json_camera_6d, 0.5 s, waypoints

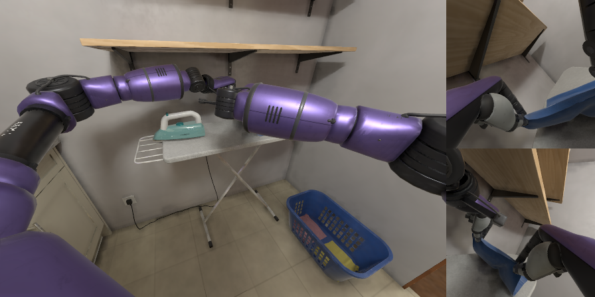R 145 -182 773, 23 32 92, 53 -83 15, 0, tips 25 70 218, 29 92 220, 11 79 110, -18 75 98, -39 73 89. L 60 -293 968, 32 47 82, -53 81 -26, 0, tips 25 -69 219, 29 -92 220, 11 -79 110, -18 -75 98, -39 -73 89. Camera 1256, -1 -86 -51
{"right": {"position": [0.145, -0.182, 0.773], "rotation": [-0.813, -0.454, 0.364, 0.534, -0.831, 0.154], "gripper": 0.000, "thumb": [0.025, 0.070, 0.218], "index": [0.029, 0.092, 0.220], "middle": [0.011, 0.079, 0.110], "ring": [-0.018, 0.075, 0.098], "little": [-0.039, 0.073, 0.089]}, "left": {"position": [0.060, -0.293, 0.968], "rotation": [0.785, 0.357, -0.506, -0.532, 0.808, -0.255], "gripper": 0.000, "thumb": [0.025, -0.069, 0.219], "index": [0.029, -0.092, 0.220], "middle": [0.011, -0.079, 0.110], "ring": [-0.018, -0.075, 0.098], "little": [-0.039, -0.073, 0.089]}}

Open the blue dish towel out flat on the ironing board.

{"right": {"position": [0.086, -0.121, 0.783], "rotation": [-0.783, -0.505, 0.364, 0.607, -0.747, 0.270], "gripper": 0.000, "thumb": [0.029, 0.103, 0.206], "index": [0.035, 0.059, 0.207], "middle": [0.011, 0.079, 0.110], "ring": [-0.017, 0.075, 0.098], "little": [-0.038, 0.073, 0.089]}, "left": {"position": [0.001, -0.234, 0.979], "rotation": [0.601, 0.459, -0.654, -0.753, 0.598, -0.273], "gripper": 0.000, "thumb": [0.030, -0.104, 0.206], "index": [0.035, -0.059, 0.207], "middle": [0.012, -0.079, 0.109], "ring": [-0.018, -0.075, 0.098], "little": [-0.038, -0.073, 0.089]}}
